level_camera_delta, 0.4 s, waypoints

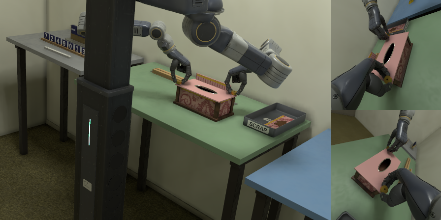R 358 653 1805, 0 100 -1, -85 1 53, 18, tips 15 31 124, 23 64 125, 6 64 125, -9 40 61, -21 40 56. L 126 652 1877, -1 100 0, -100 -1 -9, 18, tips 16 -30 124, 23 -63 126, 6 -63 125, -10 -40 61, -21 -40 55. Base. Camera 764, 4 39 92, 100 -10 0

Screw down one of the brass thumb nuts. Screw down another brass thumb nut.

R500499500500580500485t502513496i499494498m500492497r499501496l500501497 L500500500499579499486t500487496i499509497m500507497r500499496l500499497 B500501500
